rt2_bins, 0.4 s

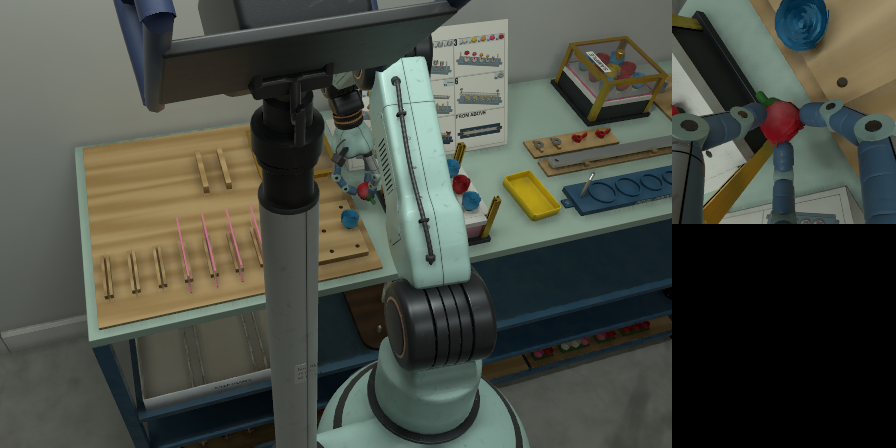R 465 -109 71, -35 -18 -92, 86 34 -39, 32, tips 0 -24 146, 21 11 145, -21 12 145. Base. Camera -389 317 1030, 60 -26 -75, -32 -94 7

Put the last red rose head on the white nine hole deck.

0 138 145 134 139 95 91 225 128 128 128 128 128 128 128 128 128 128 128 128
